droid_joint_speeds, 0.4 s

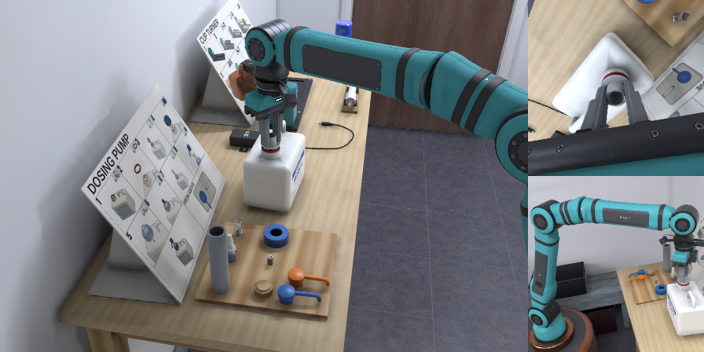R joints 15 15 79 0 85 7, 792 -193 176, 0 0 -100, 38 93 0, 24. Camera 297 756 815, 39 -72 -57, -88 -47 -1

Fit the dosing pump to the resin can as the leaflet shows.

[0.00, 0.00, 0.02, 0.00, -0.02, 0.00, 0.85]
